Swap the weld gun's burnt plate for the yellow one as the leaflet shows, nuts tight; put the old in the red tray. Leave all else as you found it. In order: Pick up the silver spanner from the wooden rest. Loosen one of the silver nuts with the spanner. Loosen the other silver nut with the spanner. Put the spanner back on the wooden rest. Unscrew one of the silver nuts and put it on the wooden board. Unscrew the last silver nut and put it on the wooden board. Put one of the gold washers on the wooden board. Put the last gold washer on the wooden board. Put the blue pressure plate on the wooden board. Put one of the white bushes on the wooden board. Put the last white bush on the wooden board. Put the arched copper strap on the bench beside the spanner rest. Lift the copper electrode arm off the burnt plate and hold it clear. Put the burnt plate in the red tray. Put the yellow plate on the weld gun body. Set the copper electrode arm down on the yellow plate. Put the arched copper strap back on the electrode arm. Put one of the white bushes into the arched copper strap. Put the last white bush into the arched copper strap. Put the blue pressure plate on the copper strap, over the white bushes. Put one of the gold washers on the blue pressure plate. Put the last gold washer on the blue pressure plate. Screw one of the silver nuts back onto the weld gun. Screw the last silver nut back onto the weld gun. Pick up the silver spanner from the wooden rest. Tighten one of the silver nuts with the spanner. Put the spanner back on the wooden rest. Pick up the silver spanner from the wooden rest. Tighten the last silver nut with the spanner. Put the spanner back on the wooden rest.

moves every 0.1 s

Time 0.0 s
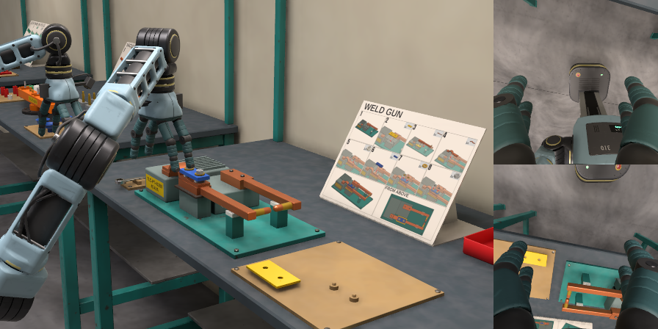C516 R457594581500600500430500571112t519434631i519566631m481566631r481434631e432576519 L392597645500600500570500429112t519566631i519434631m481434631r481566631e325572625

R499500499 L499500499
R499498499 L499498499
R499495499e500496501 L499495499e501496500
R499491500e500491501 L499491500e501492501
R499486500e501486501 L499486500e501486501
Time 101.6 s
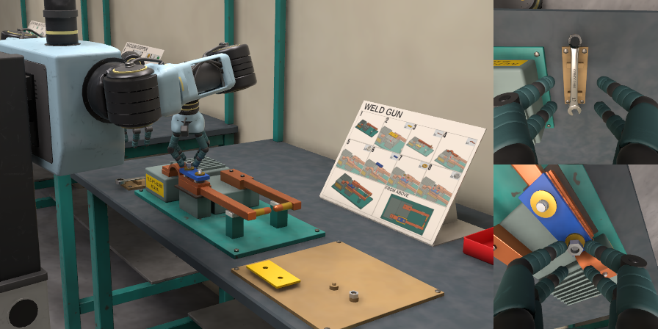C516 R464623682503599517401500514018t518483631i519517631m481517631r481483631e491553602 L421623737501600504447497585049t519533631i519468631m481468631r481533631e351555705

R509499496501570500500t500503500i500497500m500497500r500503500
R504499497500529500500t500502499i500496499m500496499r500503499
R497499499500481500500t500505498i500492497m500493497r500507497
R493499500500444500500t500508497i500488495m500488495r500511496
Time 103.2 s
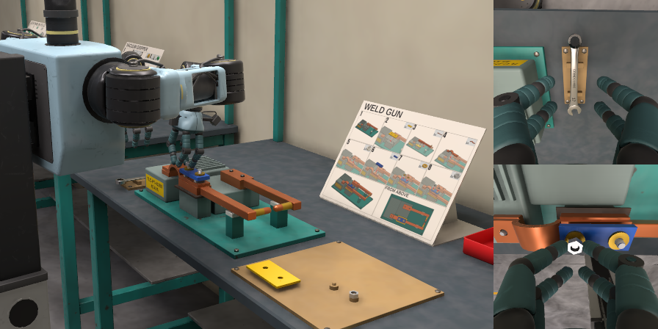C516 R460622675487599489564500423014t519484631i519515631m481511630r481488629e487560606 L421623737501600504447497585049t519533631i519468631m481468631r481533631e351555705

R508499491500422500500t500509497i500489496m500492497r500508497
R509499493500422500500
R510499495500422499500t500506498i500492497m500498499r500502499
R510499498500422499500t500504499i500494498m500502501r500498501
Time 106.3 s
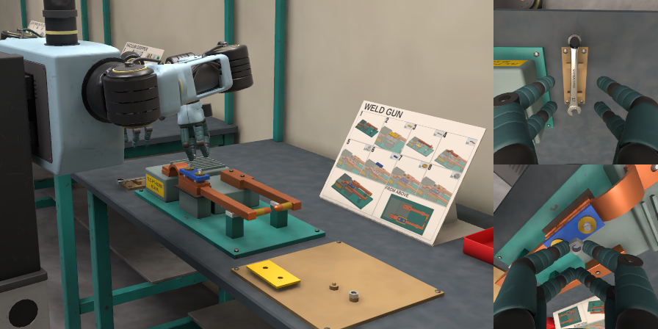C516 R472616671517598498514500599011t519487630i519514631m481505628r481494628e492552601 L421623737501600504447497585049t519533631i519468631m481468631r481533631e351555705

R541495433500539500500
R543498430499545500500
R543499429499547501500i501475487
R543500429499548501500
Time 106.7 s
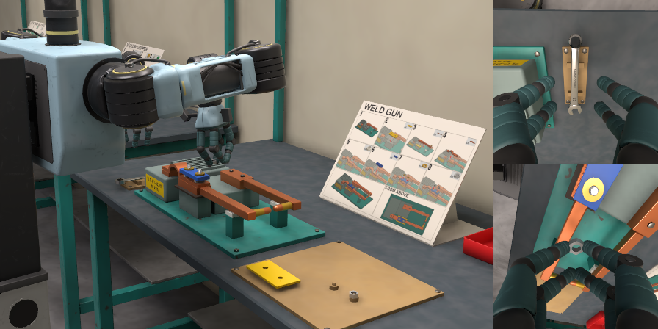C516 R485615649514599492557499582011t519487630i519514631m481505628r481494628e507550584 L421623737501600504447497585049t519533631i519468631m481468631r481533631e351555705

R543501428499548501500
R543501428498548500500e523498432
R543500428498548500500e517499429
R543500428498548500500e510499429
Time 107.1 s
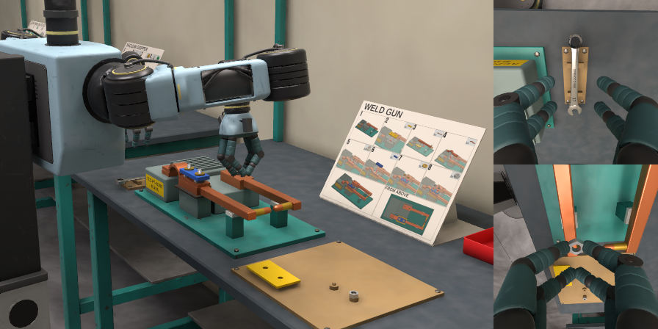C516 R499615626507599486591499541011t519487630i519514631m481505628r481494628e516550561 L421623737501600504447497585049t519533631i519468631m481468631r481533631e351555705

R543500428499548501500
R543500428499548501500
R543500428499548501500
R543500428498548500500i501475487
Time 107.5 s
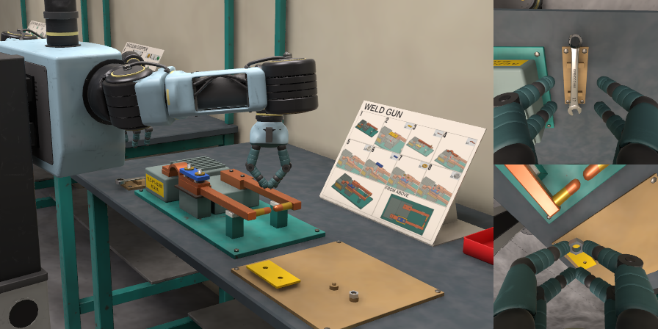C516 R513615603497599484599501488011t519487630i519514631m481505628r481494628e516551535 L421623737501600504447497585049t519533631i519468631m481468631r481533631e351556705

R543501428498547500500i501475487
R543501428499547500500i501475487
R543502428499547500500i501475487
R543504428499547500500i501475487
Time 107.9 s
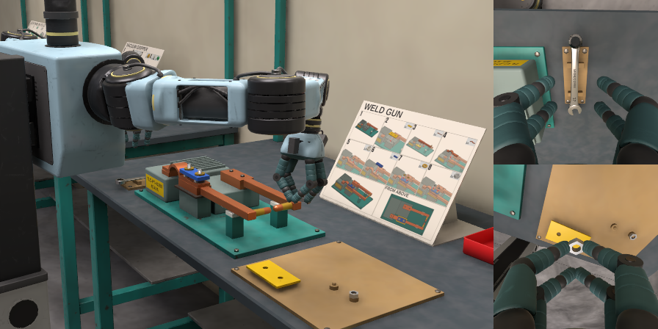C516 R527615580489599488579501439011t519487630i519514631m481505628r481494628e509555514 L421623736501600504447497585049t519533631i519468631m481468631r481533631e351555705

R538517436499542500500i501475487
R529538449499533500500i501475487
R519554466498522500500i501475487
R510561482498512499500i501475487e502506501
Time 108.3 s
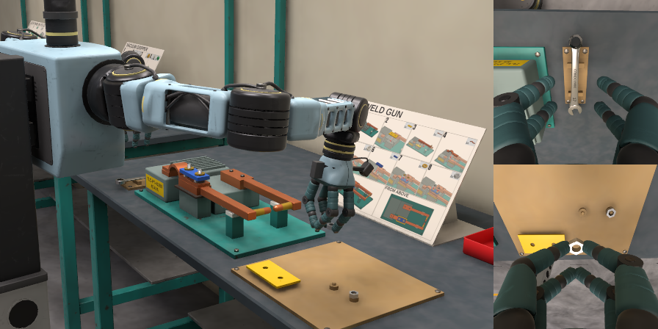C516 R538625562484598493548502412011t519487630i519514631m481505628r481494628e502558505 L421623736501600504447497585049t519533631i519468631m481468631r481533631e351555705

R504555492t500514495i501475487e506504507
R500544497i501474487e506503508
R499530498i501475487
Rt500515494i502475487
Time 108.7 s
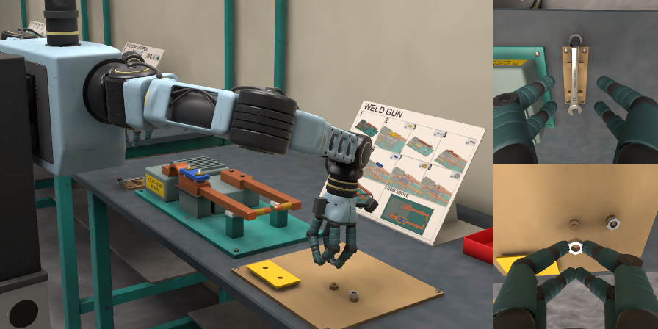C516 R539641560484598492544500410011t519486631i519514631m481505628r481494628e504560507 L422623736501600504447497585049t519533631i519468631m481468631r481533631e351555705

R499506499i502476487
R499502499i502476487
Ri502476487
Ri502476487
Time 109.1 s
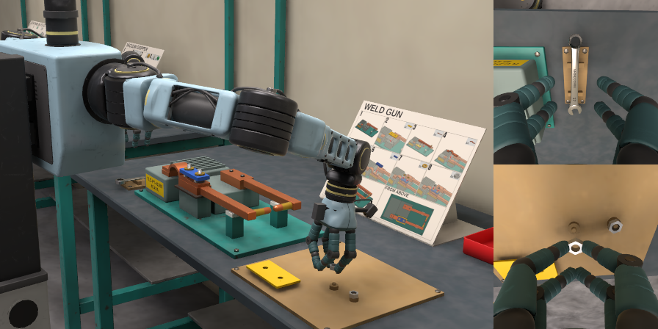C516 R539642560484598492544500410011t519486631i519514631m481505628r481494628e504560508 L422623736501600504447497585049t519533631i519468631m481468631r481533631e351555705

Ri502476488
Ri502476488
Ri502476488
R499500500i502476488
Ri502476488
Ri502476488
R499499500t500515493i502476488
Ri502476488
Ri502476488
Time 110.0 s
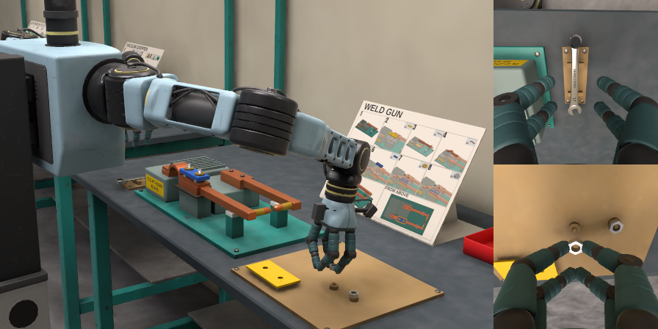C516 R539642561484598492544500410011t518487631i519514631m481505628r481494628e504560508 L422623736501600504447497585049t519533631i519468631m481468631r481533631e351555705

R499501500i502476488
R500508501i502476488
R501515501i502476488
R501519501i502476488
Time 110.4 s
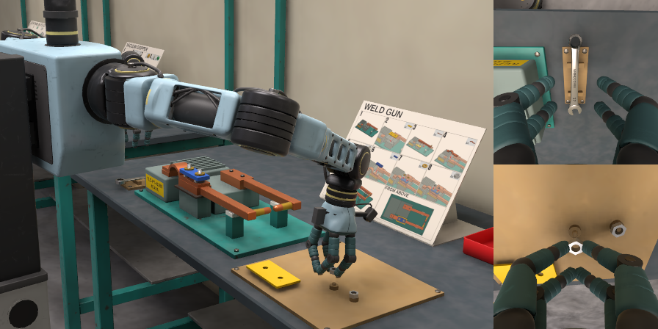C516 R539645561484598492544500410011t518487631i519514631m481505628r481494628e505560509 L421623736501600504447497585049t519533631i519468631m481468631r481533631e351555705

R500518501501500500500i502476488
R499515500i502476488
R499511500t500511495i501481491m500489494r500511494
R499507500t500504499i501493498m500496499r500504499
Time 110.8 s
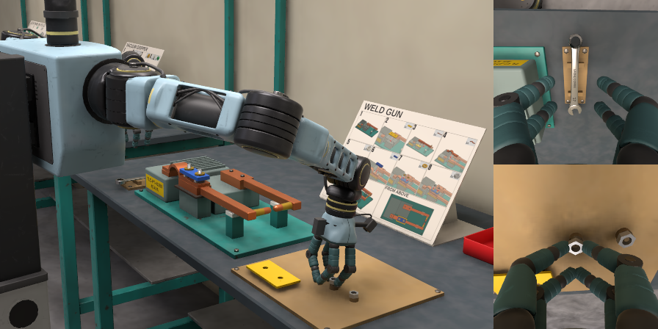C516 R539650561484598493544501410011t518486631i519514631m481505628r481494628e506562511 L422623736501600504447497585049t519533631i519468631m481468631r481533631e351555705

Rt500499500i500501500m500501500r500499500
Rt500497500i500503500m500503500r500497500
Rt500495500i500505500m500505500r500495500
Rt500494500i500506500m500510502r500491502
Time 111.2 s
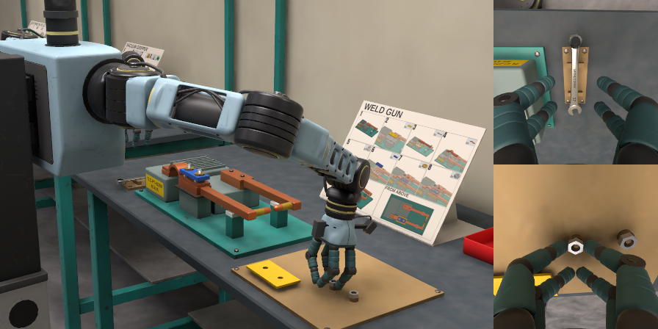C516 R539651561484598493544501410019t518482631i519518631m481509628r481490628e507562511 L422623736501600504447497585049t519533631i519468631m481468631r481533631e351555705

Rt500496500i500504500m500511502r500491502
Rm500509502r500492502
R500498499m500506501r500494501
R500490499r500496501
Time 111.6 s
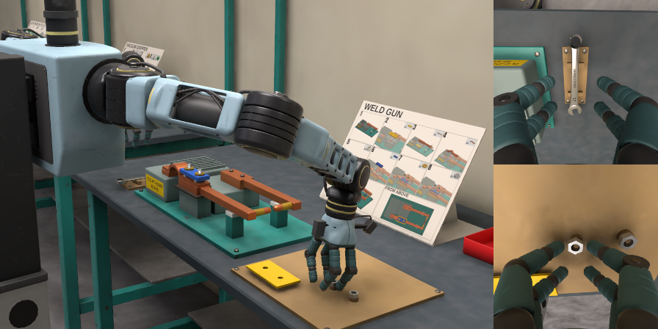C516 R539651561484598493544501410025t518479631i519521631m481519630r481481630e506562511 L422623736501600504447497585049t519533631i519468631m481468631r481533631e351555705

R500480499
R499470499
R499465500
R499467500
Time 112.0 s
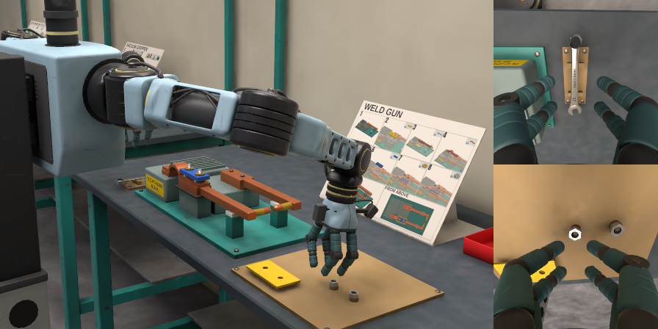C516 R539641561485599493544501410025t518479631i519521631m481520631r481480631e505560508 L421623736501600504447497585049t519533631i519468631m481468631r481533631e351555705

R499474500
R499484499
hold
hold
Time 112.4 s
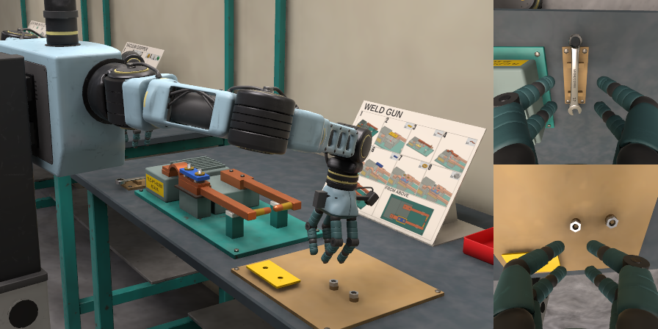C516 R539636561484599493544501410025t518479631i519521631m481520631r481480631e504559507 L422623736501600504447497585049t519533631i519468631m481468631r481533631e351555705

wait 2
Rt500498501i500502501m500503501r500497501
Rt500487504i500513504m500514504r500486504
Rt500472504i500529504m500530504r500470504
Rt500462500i500538500m500540500r500462500
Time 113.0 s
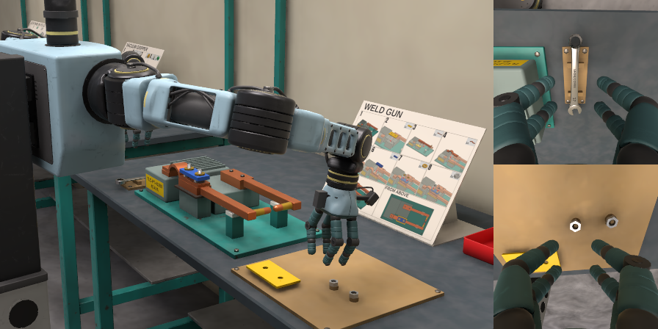C516 R539636561484598493544501410049t518467635i519531635m481531634r481468634e504559507 L422623736501600504447497585049t519533631i519468631m481468631r481533631e351555705

Rt500470497i500535497m500535497r500466497
Rt500480496r500478496
Ri500511497
hold
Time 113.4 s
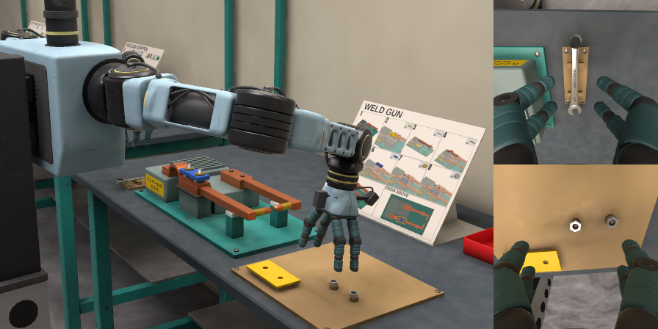C516 R539636561484598493544501410112t518435632i519565632m481565632r481436632e504559507 L421623736501600504447497585049t519533631i519468631m481468631r481533631e351555705

hold
R499487500t500512500i500489500m500489500r500511500
R499474501
R496459505500497500500t500511499i500489499m500489499r500511499
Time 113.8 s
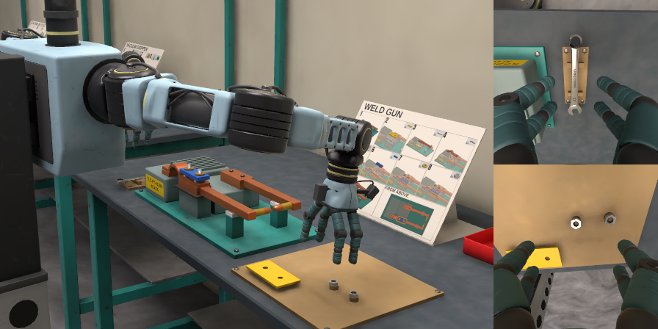C516 R539631562484599493544501410096t518445632i519557632m481557632r481444632e503559506 L422623736501600504447497585049t519533631i519468631m481468631r481533631e351555705

R492451510500494500500t500510499i500491499m500490499r500510499
R484453522500488500500t500511498i500490499m500490499r500510499
R477461532499484500500t500512492i500489495m500488495r500512494
R471474542499479500500t500515486i500488490m500488489r500512489e516489524
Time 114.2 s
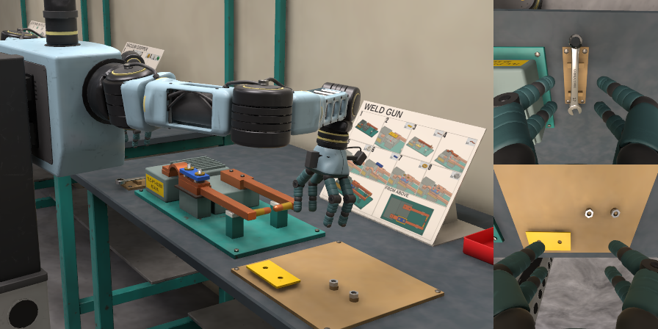C516 R534617569486599491556500417070t518459627i519545629m481544629r481456629e504557507 L421623736501600504447497585049t519533631i519468631m481468631r481533631e351555705

R468485547499476501500t500516483i500483483m500482482r500518482e519488530
R466493550500475501500t500512487i500485485m500485485r500515485e520489534
R465497550500474501500t500509491i500488487m500489488r500511488e520491539
R465499550501474500500t500507496i500491492m500491493r500508493e519492544
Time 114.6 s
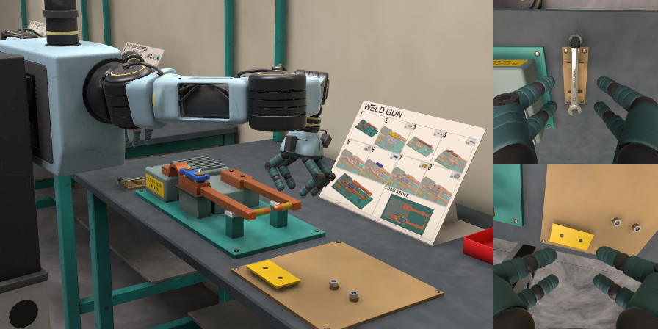C516 R524614586489598486577499437037t518474611i519528613m481528612r481473612e510553517 L422623736501600504447497585049t519533631i519468631m481468631r481533631e351555705

R464500550501474500500t500502498i500493495r500506496
R464500550501474501500t500503499i500498498m500498498r500502498
R464500551501474501500i500498499m500498499r500502499
R465500551501474501500i500498499
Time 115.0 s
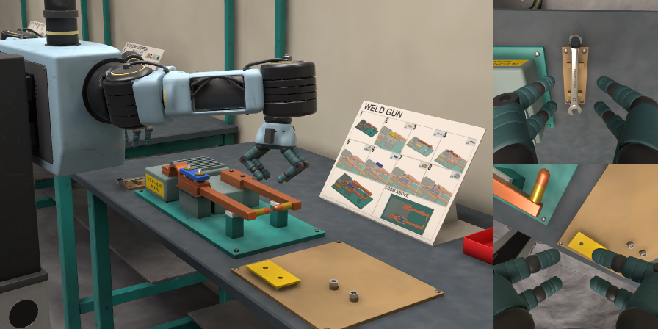C516 R512614603494598483593500462030t519478609i519524610m481523610r481477609e516551533 L421623736501600504447497585049t519533631i519468631m481468631r481533631e351555705

R465500551501474500500
R465499550501474500500i500499500r500501500e502496557
R465499550501474500500e498496558
R465499550501474501500e493496560
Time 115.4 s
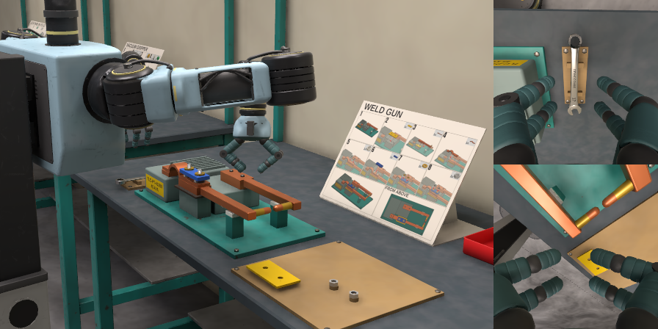C516 R501614620499598482600500492028t519478609i519522609m481523610r481478609e517550552 L421623737501600504447497585049t519533631i519468631m481468631r481533631e351555705

R465500550501474501500
R465500550501474500500
R465500550501474500500
R465500550501474500500
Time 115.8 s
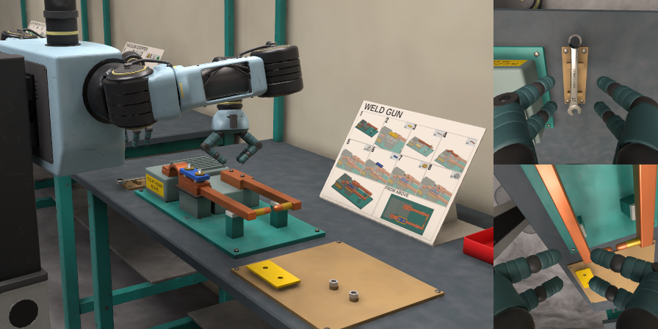C516 R490614637504598482598500521028t519478609i519522609m481523610r481478609e513549572 L421623737501600504447497585049t519533631i519468631m481468631r481533631e351555705

R465500550502474501500
R466502548502476501500
R468505545502478500500
R474510537501484500500
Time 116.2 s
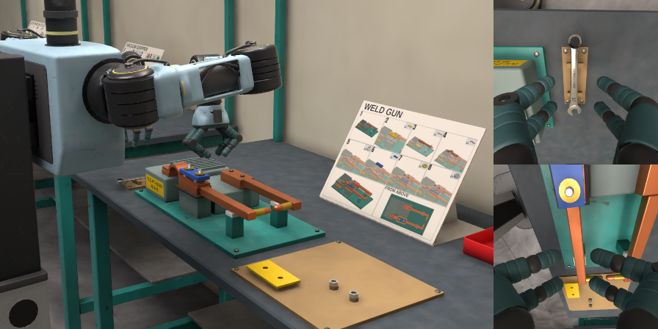C516 R479615653508598484588501547028t519478609i519522609m481523610r481478609e504551589 L421623737501600504447497585049t519533631i519468631m481468631r481533631e351555705

R480514530501489500500
R485518522
R489518516502497500500
R493513509
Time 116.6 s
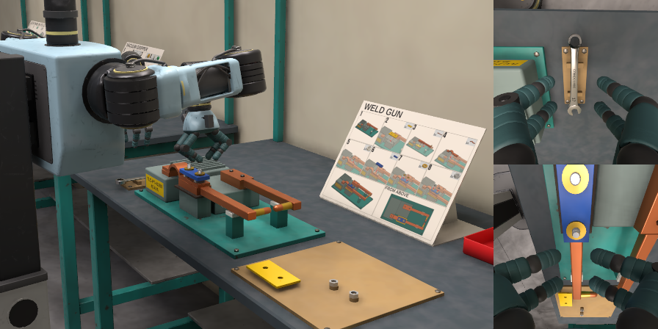C516 R474621661509598484585501553028t519478609i519522609m481523610r481478609e497554598 L421623737501600504447497585049t519533631i519468631m481468631r481533631e351555705

R497507504
hold
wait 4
R500499498
R501499497
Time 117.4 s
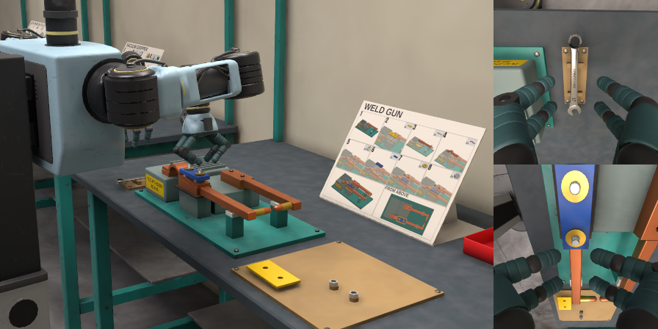C516 R474622662509599486585500553028t519478609i519522609m481523610r481478609e496555599 L421623737501600504447497585049t519533631i519468631m481468631r481533631e351555705

hold
hold
hold
hold
R499508499
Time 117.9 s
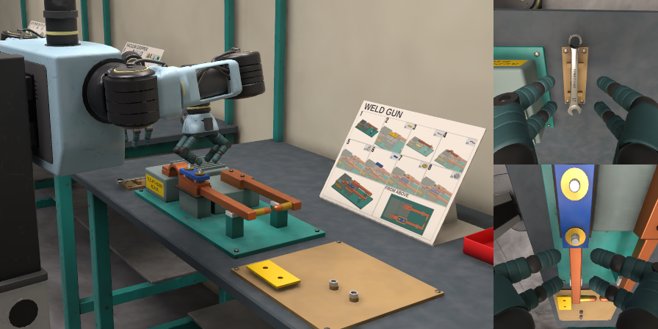C516 R474622661509599486585500553028t519478609i519522609m481523610r481478609e496555598 L421623737501600504447497585049t519533631i519468631m481468631r481533631e351555705

R499515499
R499520499
R500518498t500505500i500495500m500495500r500505500
R499512498
